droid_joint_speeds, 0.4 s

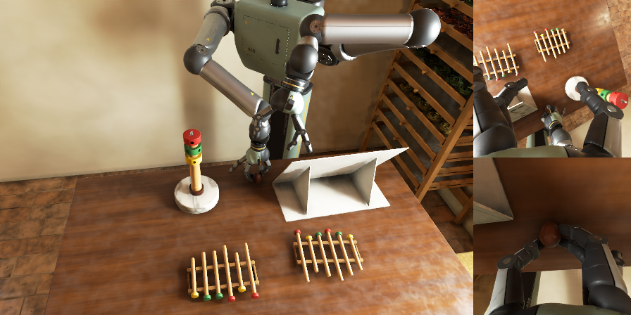R joints 87 -17 -117 86 -64 -2 -121, 364 146 28, 0 0 -100, 70 -71 0, 18, tips 0 -21 144, 23 17 146, 0 15 146, -23 100 131. L joints 149 56 -128 125 -71 6 -93, 537 295 403, 50 0 -87, 33 -92 19, 81, tips 0 51 145, 23 -102 129, 0 -48 146, -23 -103 129. Torso joints 732. Base. Camera 1223 644 1036, -60 -42 -68, -59 81 2

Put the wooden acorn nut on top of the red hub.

[0.04, 0.07, 0.20, 0.10, -0.19, -0.02, 0.01, 0.98, 0.000, 0.018, -0.011, 0.000, -0.018, -0.009, 0.000, -0.011, -0.007, 0.000, -0.018, 0.012, 0.00, 0.00, 0.00, 0.00, 0.00, 0.00, 0.00, 0.35, 0.000, 0.000, 0.000, 0.000, 0.000, 0.000, 0.000, 0.000, 0.000, 0.000, 0.000, 0.000, 0.002, 0.000, 0.000, 0.000]
